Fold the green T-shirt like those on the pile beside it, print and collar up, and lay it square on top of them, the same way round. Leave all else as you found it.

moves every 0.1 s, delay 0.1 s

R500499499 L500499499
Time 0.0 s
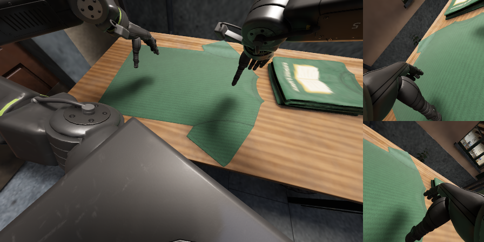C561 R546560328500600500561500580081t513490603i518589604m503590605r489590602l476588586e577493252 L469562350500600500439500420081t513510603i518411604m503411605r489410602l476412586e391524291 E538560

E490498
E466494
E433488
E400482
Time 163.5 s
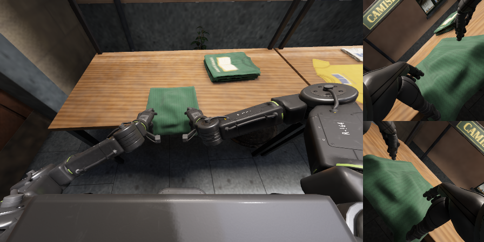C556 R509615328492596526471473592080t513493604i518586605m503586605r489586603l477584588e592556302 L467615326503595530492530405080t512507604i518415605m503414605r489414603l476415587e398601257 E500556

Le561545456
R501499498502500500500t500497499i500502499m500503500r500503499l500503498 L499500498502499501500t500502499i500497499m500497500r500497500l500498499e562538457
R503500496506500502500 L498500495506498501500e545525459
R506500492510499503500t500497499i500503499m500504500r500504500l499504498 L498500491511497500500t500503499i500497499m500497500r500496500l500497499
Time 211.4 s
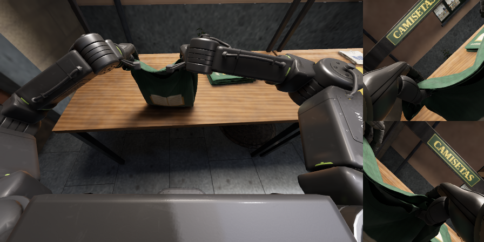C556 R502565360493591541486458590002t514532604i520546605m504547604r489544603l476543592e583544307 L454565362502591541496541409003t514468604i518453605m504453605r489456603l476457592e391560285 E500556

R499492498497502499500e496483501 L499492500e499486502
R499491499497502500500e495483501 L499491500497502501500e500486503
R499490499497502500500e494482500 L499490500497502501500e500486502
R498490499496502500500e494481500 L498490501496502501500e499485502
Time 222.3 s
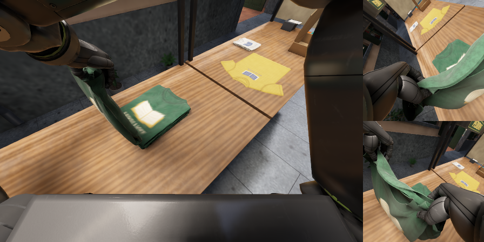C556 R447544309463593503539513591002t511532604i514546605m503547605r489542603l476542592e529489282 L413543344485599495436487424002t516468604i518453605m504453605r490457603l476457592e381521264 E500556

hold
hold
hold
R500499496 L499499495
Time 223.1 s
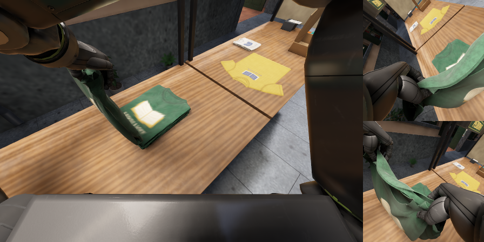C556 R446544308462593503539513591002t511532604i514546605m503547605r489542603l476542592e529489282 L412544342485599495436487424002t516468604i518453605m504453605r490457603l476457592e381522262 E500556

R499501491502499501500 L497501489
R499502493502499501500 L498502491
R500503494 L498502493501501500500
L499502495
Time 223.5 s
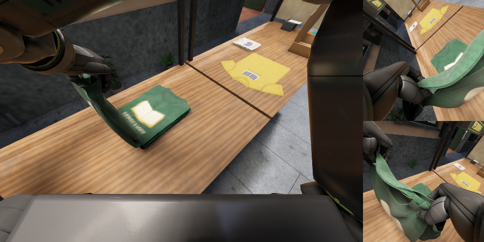C556 R445544306462592504538511592002t511532604i514546605m503547605r489542603l476542592e528488281 L411544340485599495436487424002t516468604i518453605m504453605r490457603l476457592e379522259 E500556

R501503497501500501500 L500503496
R502503498 L501503497
R502505498 L502504498
R502505499 L502505499
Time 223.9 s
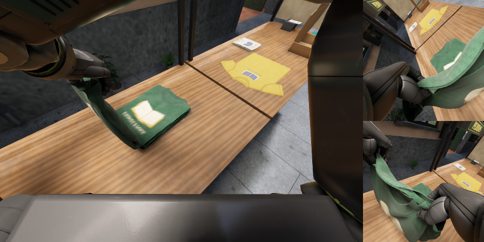C556 R445545305461592505537510592002t511532604i514547605m503547605r489542603l476542592e528488280 L410545338485599496436488424002t516468604i518453605m504453605r490457603l476457592e378524258 E500556

R502506499 L502506500
R502507500 L502507500
R502508500 L503508500
R503508500 L503508500
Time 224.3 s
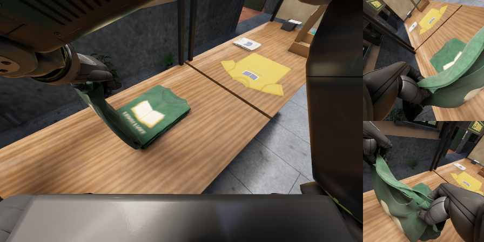C556 R445547305461592506537510592002t511532604i514547605m503547605r489542603l476542592e528489281 L410547339485599496436487424002t516468604i518453605m504453605r490457603l476457592e378525258 E500556

R503508500 L503507500
R504508501 L504507501500500501500
R505507503499500500500 L505507502499500501500
R507507505498500501500 L507507504
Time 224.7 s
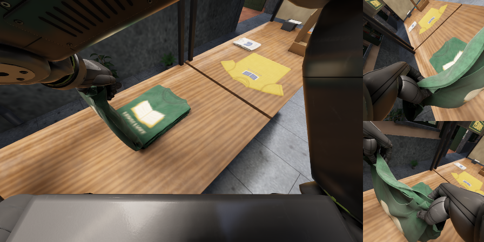C556 R446550305461592505537510592002t511532604i514547605m503547605r489542603l476542592e528489282 L411550339485599496436487424002t516468604i518453605m504453605r490457603l476457592e378525258 E500556

R509507507497500501500e507507512 L509507506499500501500
R511507508e510509516 L511507508499500501500
R512508509497501501500e511511518 L512507510
R513508510e511510516 L513508510499500501500
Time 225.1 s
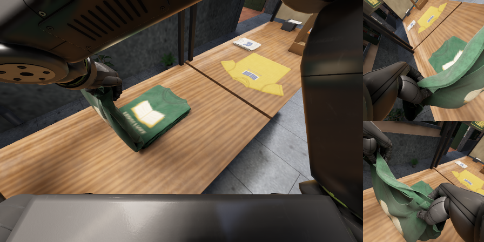C556 R448553308460592503537513592002t511532604i514546605m503547605r489542603l476542592e530491285 L413552341484599495436486425002t516468604i518453605m504453605r490457603l476457592e379525260 E500556

R514508511497501501500 L513508511
R514509511 L513508511499500501500
R514509511497501501500 L513509510499500502500
R513510511497501501500m500492497e512513515 L514510510499500502500
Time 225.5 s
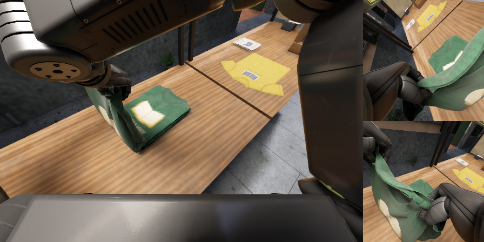C556 R451555311459591501538516591002t511532604i514546605m503547605r489542603l476542592e534494289 L416555345483598494436484425002t516468604i518453605m504453605r490457603l476457592e381523264 E500556

R513510511496501501500e513517519 L514510511498500502500
R514511511496501501500e514518519 L514511512498500502500
R514511512496501501500m501492496r501498499 L514511512498500502500
R515512513496501501500l500499500 L515512512498500502500
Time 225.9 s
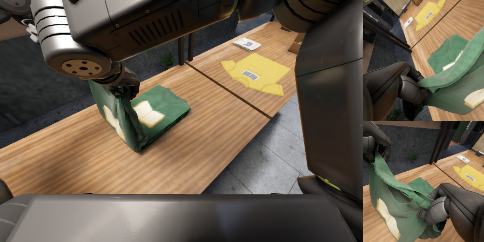C556 R455559315458591498538520590002t511532604i514546605m503546605r489542603l476542592e538498294 L420559348481598491436481425002t516468604i518453605m504453605r490457603l476457592e383522269 E500556

R515513513496501501500e514515514 L515512512498501502500
R516513513496501501500e513511510 L515512512
R515513512496501500500t505529486i502483493e511505505 L515513512499501502500
R512509509e507500501 L512509509
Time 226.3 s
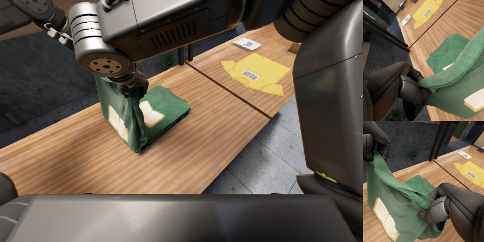C556 R459563319458590494539524589002t511532604i514546605m503546605r490542603l476542592e543502298 L424563352479597489436478426002t516468604i518453605m504453605r490457603l476457592e387521274 E500556

hold
Rt503529485r500497499
R502500499m501491496 L501500499500500500500
Rt503530485 L501499499
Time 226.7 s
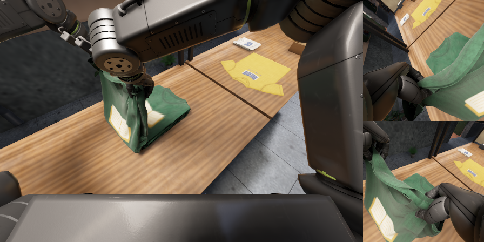C556 R461565321458590492539526588002t514532605i522545606m503547605r489543603l476542592e544501298 L426565355478597489436477426002t516468604i518453605m504453604r490457603l476457592e389520276 E500556

hold
hold
R501499499500500501500
L501499499
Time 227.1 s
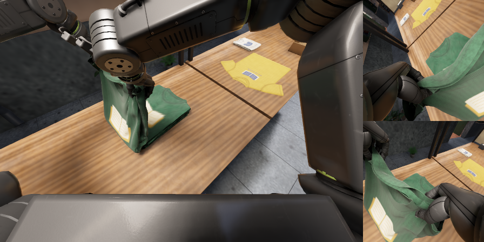C556 R462565321458590492540526588002t514532605i522545606m504547605r489542603l476542592e544501298 L427565355478597489436477426002t516468604i518453605m504453604r490457603l476457592e389520277 E500556

L502499500
hold
hold
hold
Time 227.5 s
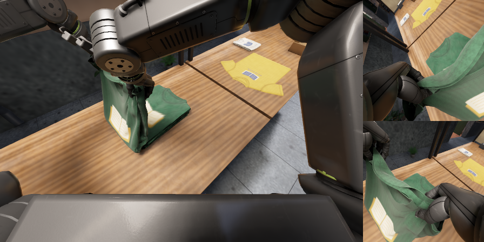C556 R462565321457590492539526588002t514532605i522545606m504547605r489542603l476542592e545502298 L427565355478597489436477426002t516468604i518453605m504453604r490457603l476457592e389520277 E500556

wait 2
R504499502500501500500t502527487i494486494m500492496 L504499501t500475488i499514494m499507497
R507500505499501500500t501525488i494487494 L507499504499500501500t500477490i499513495m499506498
R510500508498502500500t501524489m500493497 L509500507t499479491i498512495m500506498
R512501510t503522490i501486494 L511500509i497511496r500502499
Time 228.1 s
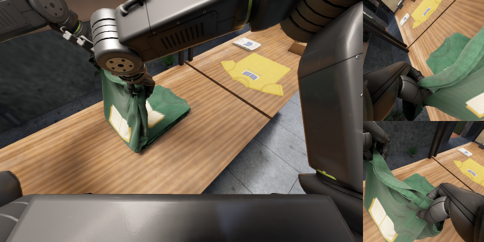C556 R462565322457590492540526588002t512532604i515547606m503546605r489542603l476542592e545502299 L427565356478597488436477426002t516468604i520453605m503453605r490457603l476457592e390520278 E500556

R513501510498502500500t503521491i502486495 L512501510t499480492l501501500
R512501510498502500500i502487495 L512501510
R512501510498502500500t502520492m500494498 L512501509500500501500t499481492
R512502510498502500500r500498499l501499500 L512502510r500502500
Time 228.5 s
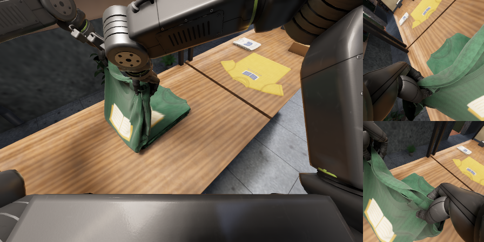C556 R465566325457590491542528586002t513532605i516546606m503546605r489541603l476542592e548503299 L430566359477597487437476427002t516468605i518453606m504454605r489458602l477457592e393520281 E500556

R513503511498502500500 L512502510
R514503512497502500500 L513503511499500501500t499481492
R514505512497502500500 L513505511
R514507512496501500500 L514508511499500502500
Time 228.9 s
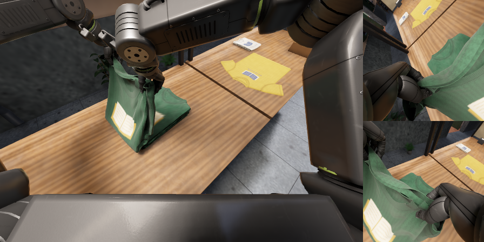C556 R469567329457590490543531585002t513531605i517546606m503545606r489541603l477541592e551504301 L434567363477596487437475427002t516468605i518453606m504454605r489458603l477458592e396519285 E500556

R514510512496501501500 L514510511499500502500
R514513512496501501500 L514512511
R515516512496501501500 L515515512499501502500
R515517513496501501500 L515517512499501502500
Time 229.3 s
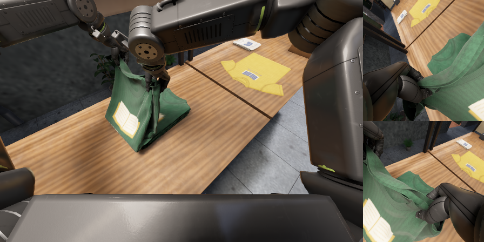C556 R472570333456589486544535583002t513531605i517546606m503545606r489541603l477541592e554508303 L437570366475596485437472427002t516468605i518453606m504454605r489458603l477458592e401520290 E500556

R515519513496501501500e509513506 L515519513498501502500
R515519512496501501500 L515519512
R512514508 L511515508
R507508504499501500500 L507508504
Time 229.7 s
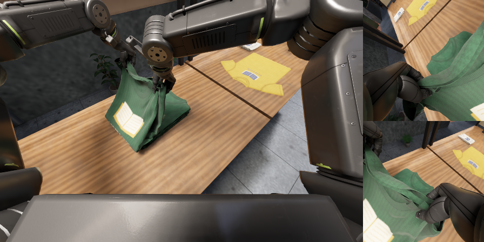C556 R477575337456588483545539581002t513531605i517546606m503545606r489541603l477541592e557511304 L441575371473595483437470428002t516468605i518453606m504454605r489458603l477458592e406522295 E500556

hold
R501500499
hold
hold
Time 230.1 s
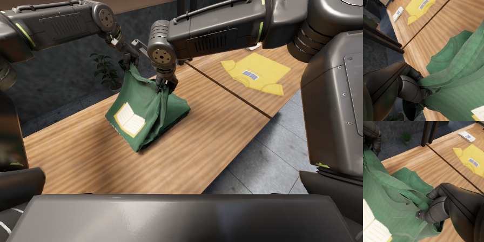C556 R478577338455588482545539580002t513531605i517546606m503545606r489541603l477541592e558512305 L443578372473595483437470428002t516468605i518453606m504454605r489458603l477458592e407524296 E500556

hold
hold
R502499499
R502499500
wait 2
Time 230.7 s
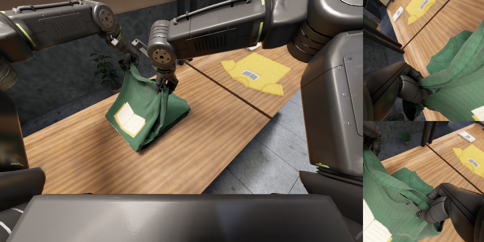C556 R478577339455588482545539580002t513531605i517546606m503545606r489541603l477541592e558512305 L443578372473595484437470428002t516468605i518453606m504454605r489458603l477458592e408524296 E500556

hold
hold
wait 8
R500499498 L500499498 B501499499
R499499497 L499499497e502497501 B502498499
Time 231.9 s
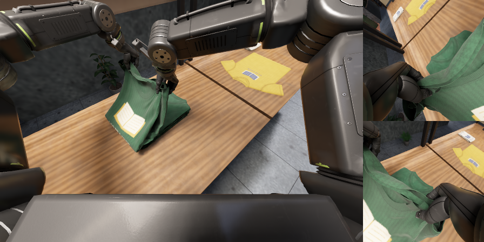C556 R478577339455588482545539580002t513531605i517546606m503545606r489541603l477541592e558512305 L443578372473595484437470428002t516468605i518453606m504454605r489459603l477458592e407524296 E500556

R497500496 L497499496 B503497500
R496500495 L496499494 B504495500
R493499493 L493499492 B505494500
R492499492 L492499491 B505493500
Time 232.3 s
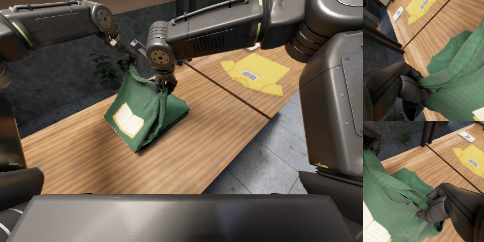C556 R477578338456588482546539580002t513531605i517546606m503545606r489541603l477541592e557513305 L442578371473595484437470428002t516468605i518453606m504454605r489459603l477458592e407523295 E500556

R491499490 L490499491 B506492500
R489499489 L489499489 B507490499
R488499488 L488499488 B508490499
R487499488 L487499488 B508489500
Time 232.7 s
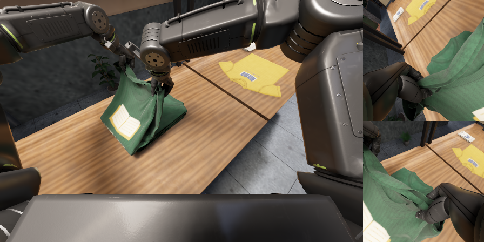C556 R474578335456588482546539580002t513531605i517546606m503545606r489541603l477541592e554512305 L438578369473595484437470428002t516468605i518453606m504454605r489459603l477458592e403523293 E500556

R485499487 L485499487 B509488500
R483499486 L483499486 B509487500
R484499486 L483499485499499500500 B510487499
R483499485 L483499484 B510487499
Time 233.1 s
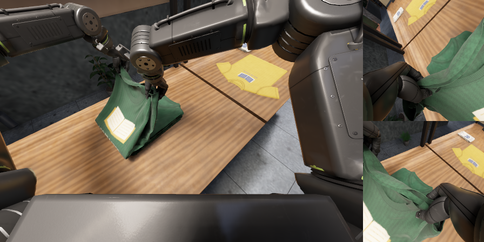C556 R469578332456588482546539580002t513531605i517546606m503545606r489541603l477541592e550512304 L433578365473595484437470428002t516468605i518453606m504454605r489459603l477458592e399523289 E500556

R483499485 L482499484 B510487499
R482499484500499500500e481498497 L482499484 B510486500
R482499484e481498497 L481498484 B511486500
R482499484e481498496 L482499484 B511486499
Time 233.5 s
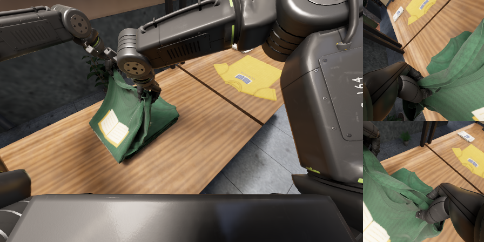C556 R463578327456588482545539580002t513531605i517546606m503545606r489541603l477541592e545512304 L428578360473595483438470428002t516468605i518453606m504454605r489459603l477458592e394524284 E500556

R483499485 L482499484 B510487499
R482500485 L482499485e488501485 B510487499
R483499484 L483498484 B510487500
R483499485 L484499485 B509487500
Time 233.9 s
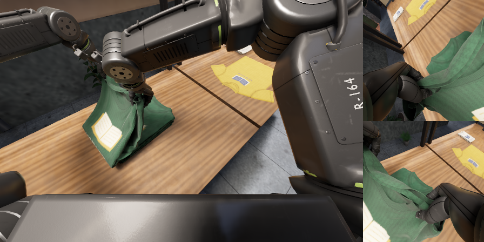C556 R457578323456588482545539580002t513531605i517546606m503545606r489541603l477541592e539511302 L422578356473595483438470428002t516468605i518453606m504454605r489459603l477458592e389524279 E500556

R485499486 L485499486 B509488500
R486499487 L486499486 B508489499
R487499488 L486499488 B508490499
R488499489 L487499489 B507491500
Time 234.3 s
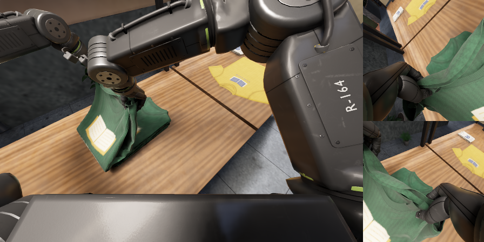C556 R452578319456588482545539580002t513531605i517546606m503545606r489541603l477541592e534511302 L417578352473595483438469428002t516468605i518453606m504454605r489459603l477458592e385525275 E500556

R489499489 L489498490 B506492500
R491499491 L491499491 B505493500
R493499491 L493498491 B504495499
R494499493 L495499493 B503496500
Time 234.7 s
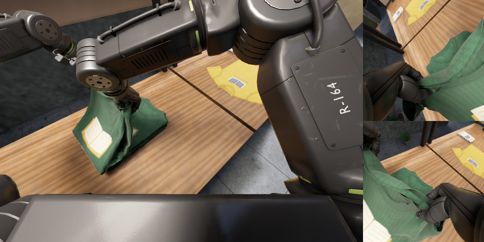C556 R449578316456588482545539580002t513531605i517546606m503545606r489541603l477541592e531511301 L413578349473595483438470428002t516468605i518453606m504454605r489459603l477458592e383526271 E500556

R496499495 L495499495 B502497500
R497499496 L497499496 B502498500
hold
hold
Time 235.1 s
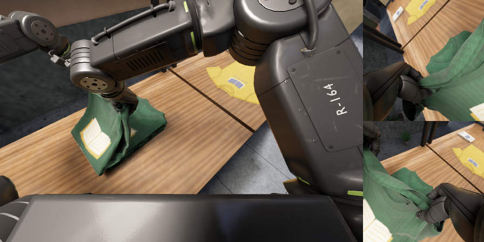C556 R447577315456588482545539580002t513531605i517546606m503545606r489541603l477541592e530511300 L411578348473595483438469428002t516468605i518453606m504454605r489459603l477458592e382527270 E500556

hold
hold
hold
hold
hold
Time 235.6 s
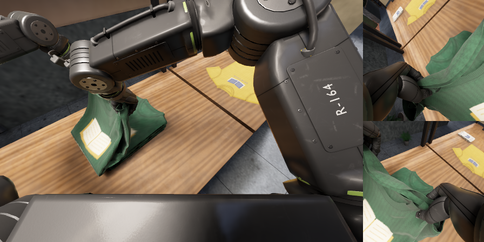C556 R447578315456588482545539580002t513531605i517546606m503545606r489541603l477541592e529511300 L411578348473595483438469428002t516468605i518453606m504454605r489459603l477458592e382527270 E500556

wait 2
R502500499 L502500499
R506504503499500501500e505510507 L506504503499500501500
R510509507498500501500e512519513 L510509508498500502500
R514513511496500502500e517528518 L514513512497500503500
R516515514496501502500e519532519 L516515514496500504500
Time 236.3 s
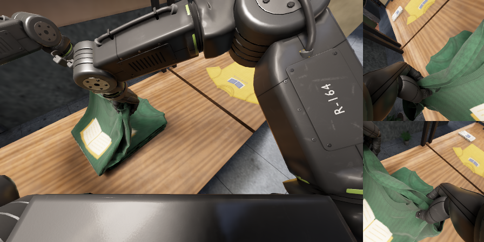C556 R448579316455587481545540580002t513531605i517546606m503545606r489541603l477541592e531513302 L412579349473594482438468428002t516468605i518453606m504454605r489459603l477458592e384527272 E500556

R516516514496501502500 L516515514496500504500
R515516513496501502500e517528514 L516515513497500504500
R515516512496500502500e517529513 L515515513497500504500
R515516511496500502500e517526511 L515515512497500504500
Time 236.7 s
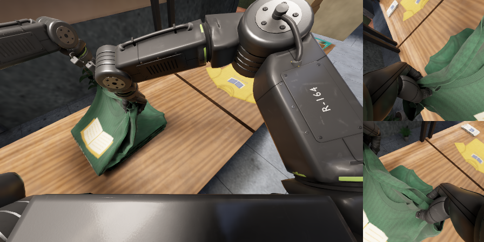C556 R452583320453586478544545578002t513531605i517546606m503545606r489541603l477541592e537522307 L416584353469592478439463430002t516468605i518453606m504454605r489459603l477458592e388526279 E500556

R515516512496500502500 L515515512497500504500
R514516511496501502500 L514515512497500504500
R514516511496501502500e511510504 L513515512497500504500
R513515510496501502500e510508503 L513515511496500504500
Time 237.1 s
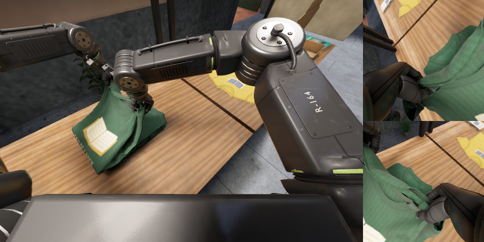C556 R456589324452584474543549576002t513531605i517546606m503545606r489541603l477541592e542529310 L420589357465590474441458431002t516468605i518453606m504454605r489459603l477458592e394527285 E500556

R513515510496500502500 L513515510496500504500
R512515510496500502500 L513515510496500504500
R512515510496500502500 L512515510497500504500
R512515510496500502500 L512515510497500504500
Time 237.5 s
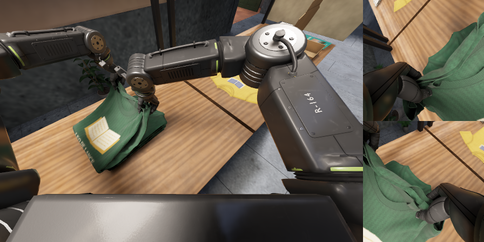C556 R460593327450581470543553573002t513531605i517546606m503545606r489541603l477541592e545531311 L424593361462587470443452433002t516468605i518453606m504454605r489459603l477458592e400528292 E500556

R512515509496500502500 L511515509497500504500
R511515509496500502500 L511515509497500504500
R511515508496500502500 L511515508496499504500
R511516508496500502500 L510515508497499504500
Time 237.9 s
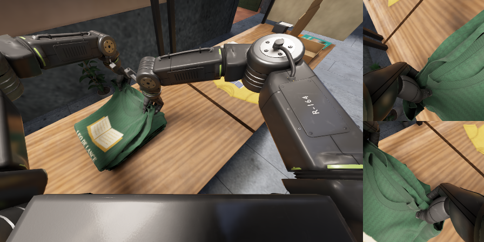C556 R463598330448579467542557571002t513531605i517546606m503545605r489541603l477541592e548536312 L427598364458585467445447435002t516468605i518453606m504454605r489459603l477458592e405531297 E500556

R511515508497501502500 L510515508496499504500
R510515508497501503500 L510514508497500504500
R509514507496500503500 L510514507496500504500
R509514507496500502500r501498500 L509514506497500503500
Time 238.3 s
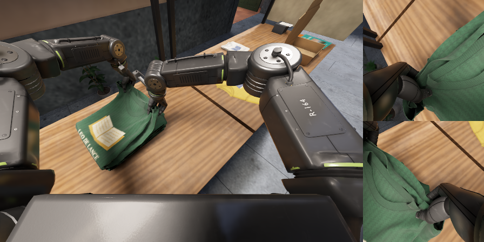C556 R465603333447576464541561568002t513531605i517546606m503545605r489541603l477541592e551540312 L429603367455581463448442437002t516468605i518453606m504454605r489459603l477458592e412534302 E500556

R507510504 L507510504
L504506502499500502500
R502502500r500498499 L502501500
hold
